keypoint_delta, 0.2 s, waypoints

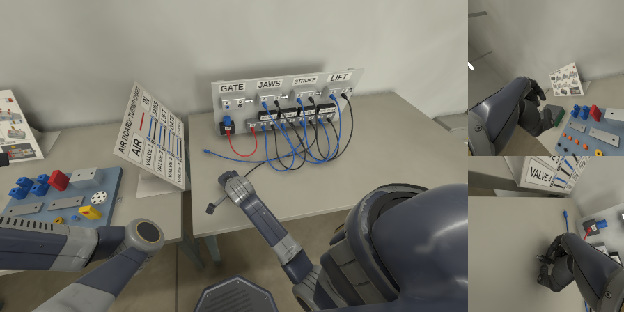R -12 667 372, 22 97 14, -55 0 83, 10, tips 17 29 107, 18 65 107, 7 43 74, -10 40 65, -22 40 58. L -548 306 199, -47 82 33, 67 57 -47, 9, tips 17 -30 106, 18 -65 108, 7 -43 74, -10 -40 66, -21 -39 59. Base. Head -20 50. Camera 1515, 0 77 64, 100 0 0

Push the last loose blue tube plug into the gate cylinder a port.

R499498500503500496498500503t499500499i500500500m500500500r500500501l500500500 L500500500497498502503503498t500501499i500501500m500500500r500500500l500500500 B500500500
